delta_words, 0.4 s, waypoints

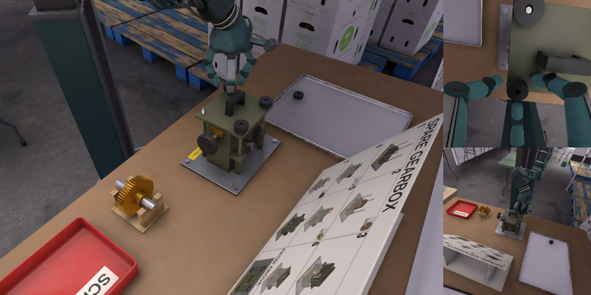R 22 404 623, 0 100 0, -85 0 -52, 48, tips 0 -32 152, 28 16 153, -28 16 153. Base. Camera 571, 1 70 71, 100 -1 0

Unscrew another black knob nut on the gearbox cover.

R down 4 cw 36t500501500i500500500m500500500 B500500500
